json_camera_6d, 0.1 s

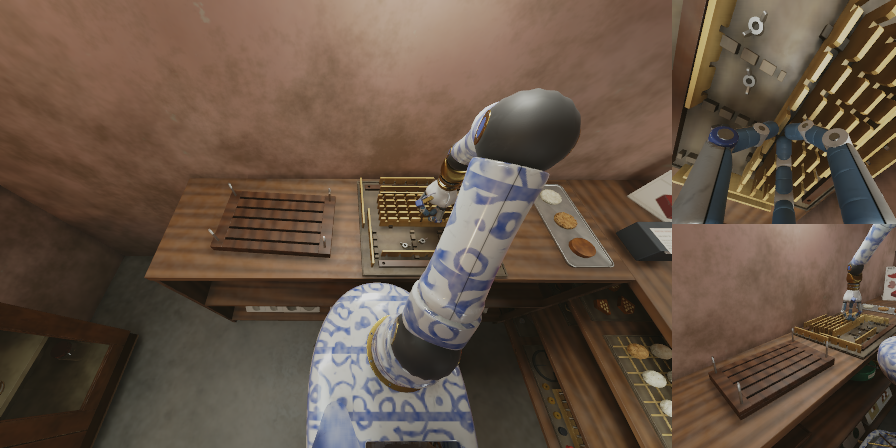R 316 -33 794, 0 54 84, 0 -84 54, 7, tips 0 -16 144, 9 5 143, -8 5 143. Base. Head 0 57. Camera 728, 0 -54 -84
{"arm": {"position": [0.316, -0.033, 0.794], "rotation": [-1.000, 0.001, 0.002, 0.000, -0.842, 0.540], "gripper": 0.007, "thumb": [0.000, -0.016, 0.144], "index": [0.009, 0.005, 0.143], "middle": [-0.008, 0.005, 0.143]}, "base": [0.000, 0.000, 0.000], "head": [0.002, 0.999]}

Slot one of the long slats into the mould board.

{"arm": {"position": [0.316, -0.023, 0.807], "rotation": [-1.000, 0.001, 0.002, 0.000, -0.842, 0.540], "gripper": 0.018, "thumb": [0.000, -0.019, 0.146], "index": [0.016, 0.009, 0.146], "middle": [-0.016, 0.009, 0.146]}, "base": [0.000, 0.000, 0.000], "head": [0.003, 0.999]}
